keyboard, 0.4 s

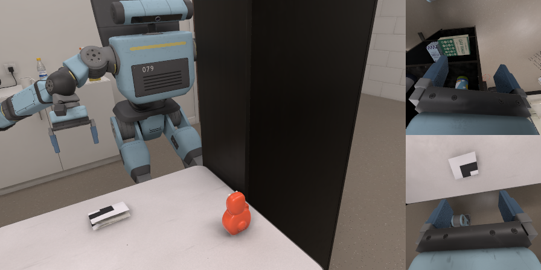R -382 337 736, 18 93 -33, -88 0 -48, 94. L 362 141 1360, 0 100 0, 96 0 28, 94. Camera 542, -2 41 91, 100 5 0

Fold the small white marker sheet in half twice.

esc
